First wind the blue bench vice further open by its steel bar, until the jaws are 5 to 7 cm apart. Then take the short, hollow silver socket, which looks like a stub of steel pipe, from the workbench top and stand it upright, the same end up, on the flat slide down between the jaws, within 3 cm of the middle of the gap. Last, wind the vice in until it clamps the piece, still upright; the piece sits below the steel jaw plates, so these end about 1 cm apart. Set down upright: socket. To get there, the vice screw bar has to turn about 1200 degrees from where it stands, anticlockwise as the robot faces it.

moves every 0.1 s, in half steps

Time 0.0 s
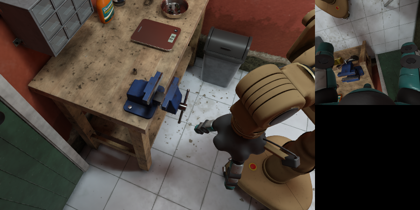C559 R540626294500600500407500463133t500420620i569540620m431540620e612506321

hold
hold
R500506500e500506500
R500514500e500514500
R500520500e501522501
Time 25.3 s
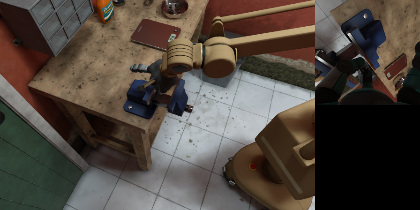C559 R499665370471591528490468594072t500483619i583548608m477513622e620594349

hold
R501520499
R501544499
R501550499
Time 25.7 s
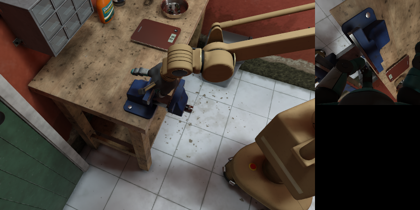C559 R499672370471591528490468594072t500483619i583548608m477513622e619595349

R503546500
R503540500
R500534500
R499528501
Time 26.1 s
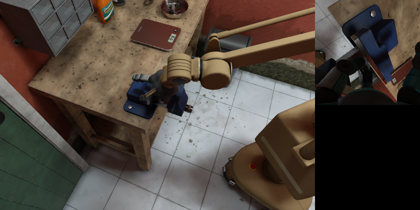C559 R499680370471591528490468594072t500483619i583548608m477513622e617597349

R499524501
R499518501
R500512500
R501508499
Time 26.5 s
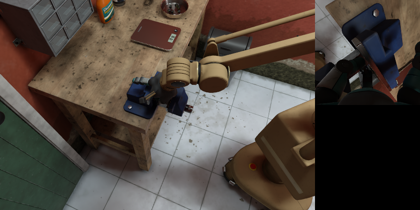C559 R499684370471591528490468594072t500483619i583548608m477513622e615598349

R501506499
R500504500
hold
hold
Rt500496500m501500500
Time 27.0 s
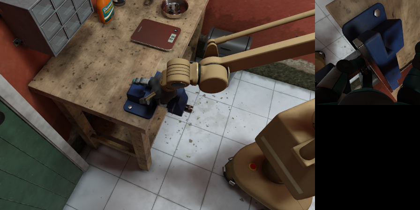C559 R499684370471591528490468594072t500484619i583548608m477513622e615598349

hold
hold
Rt500496500
Rt500496500
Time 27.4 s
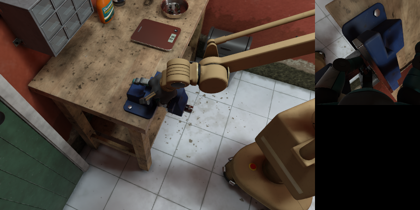C559 R499685370471591528490468594075t500479619i583548608m477513623e615599349

hold
Rt500496500
Rt500496500
Rt500496499
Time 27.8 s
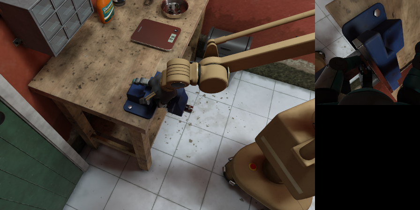C559 R499685370471591528490468594078t500475619i583548608m477513622e615599349

Rt500496499
Rt500495500
Rt500495501
hold
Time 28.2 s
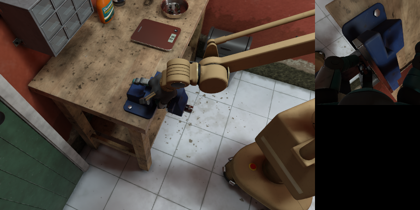C559 R499685370471591528490468594081t500469619i583548608m477513622e615599349

R503496503
R506490506
R506474506
R506458503t500499500
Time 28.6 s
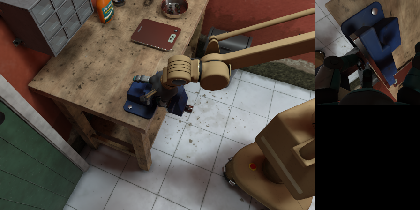C559 R499681371471592528490468594082t500468619i583548608m477513622e616597350

R517444512
R532438522t500499501
R553442530496498501500m499500500
R569452529493494504500
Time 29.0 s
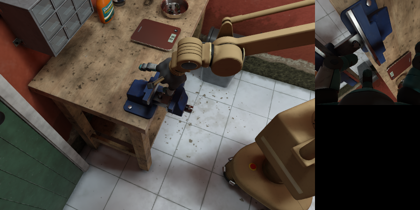C559 R508669376470592526489470595083t500467620i583548608m477513622e625591351

R576466519486488508500
R575480506478482512500
R572490498474480511500
R572496492473480509500
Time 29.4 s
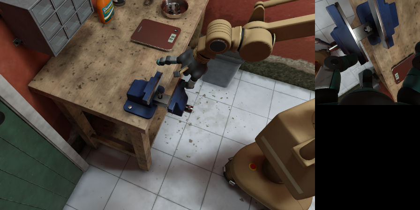C559 R523665377461592507478483596083t500467620i583548608m477513622e643581352

R572500492471478511500
R574502491470478509500
R574502491470480506500
R572502489470480506500
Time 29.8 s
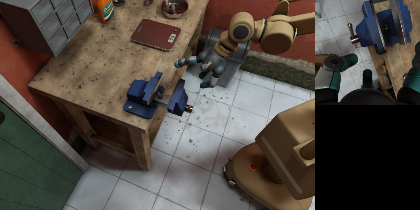C559 R539665375456588482465502593083t500467620i583548608m477513622e655577353

R572506489469478505500
R571514488470480503500
R571532485479486501500
R571552482487490498500
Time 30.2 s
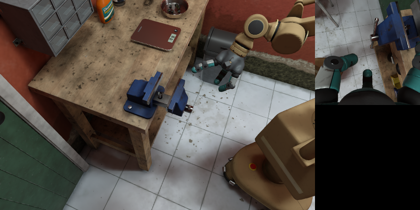C559 R555670372456581461453516587083t500467620i583548608m477513622e662576353

R557574482493494498500
R536592483
R520600484
R513598485
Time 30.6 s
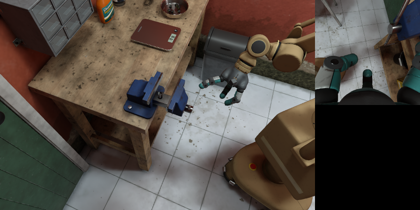C559 R562690368457580459452518586083t500467620i583548608m477513622e655578356

R509586489
R507574490
R507562490
R507552493
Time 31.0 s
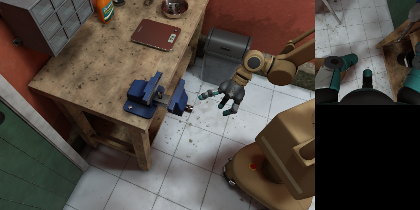C559 R563705366457580459452518586083t500467620i583548608m477513622e641584362

R504530496
R501510499
hold
hold
